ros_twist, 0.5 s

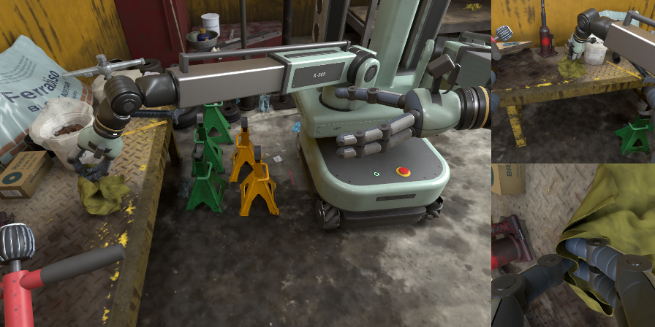R 387 -911 544, 4 -61 -79, -12 78 -61, 0, tips 0 -6 146, 12 2 147, -12 4 148. L 540 -370 759, -27 -95 -18, -96 28 0, 126, tips 0 75 145, 12 -74 147, -12 -74 147. Camera 916 -546 1024, -73 3 -68, 8 100 -4

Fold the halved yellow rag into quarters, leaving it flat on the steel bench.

right_twist: {linear: {x: -0.027, y: 0.006, z: 0.004}, angular: {x: 0.11, y: -0.23, z: -0.31}}
right_gripper: {position: 0.000}
right_thumb: {thumb_x: 0.000, thumb_y: 0.000, thumb_z: 0.000}
right_index: {index_x: 0.000, index_y: 0.000, index_z: 0.000}
right_middle: {middle_x: 0.000, middle_y: 0.000, middle_z: 0.000}
left_twist: {linear: {x: 0.000, y: 0.000, z: 0.000}, angular: {x: 0.00, y: 0.00, z: 0.00}}
left_gripper: {position: 0.126}
left_thumb: {thumb_x: 0.000, thumb_y: 0.000, thumb_z: 0.000}
left_index: {index_x: 0.000, index_y: 0.000, index_z: 0.000}
left_middle: {middle_x: 0.000, middle_y: 0.000, middle_z: 0.000}
